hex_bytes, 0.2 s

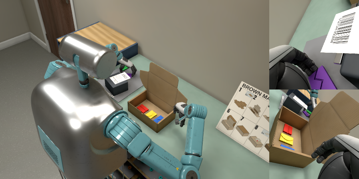R 224 1002 885, -3 99 14, -23 -14 96, 70, tips 15 5 124, 21 89 126, 4 89 125. L -52 1124 1396, 1 100 -1, -100 1 8, 56, tips 16 -9 124, 21 -79 125, 4 -80 125. Base. Camera 1146, 0 67 74, 100 0 0

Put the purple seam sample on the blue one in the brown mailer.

80080080080080080046B8008008008008008008008008008067F677480080080094A8017EF802801814802800800800800800800
